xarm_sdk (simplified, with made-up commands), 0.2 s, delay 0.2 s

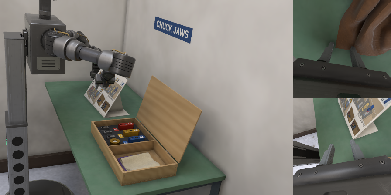R 360 -125 267, 5 70 -71, 100 -6 1, 45. L 536 598 17, 1 1 -100, -50 -86 -1, 46. Base. Camera -176 -1774 880, 43 83 -35, 90 -42 12
right.set_servo_cartesian([359.8, -124.5, 267.5, 179.6, -44.8, 86.9])
right.set_gripper_position(346)
left.set_servo_cartesian([536.4, 598.1, 17.1, -179.3, -0.2, -30.1])
left.set_gripper_position(355)
base.move(0.0, 0.0, 0.0)

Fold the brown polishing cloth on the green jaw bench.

right.set_servo_cartesian([359.8, -124.7, 267.4, 179.6, -44.8, 86.9])
left.set_servo_cartesian([535.6, 598.1, 14.1, -179.6, 0.2, -30.1])
base.move(0.2, 0.0, 0.0)
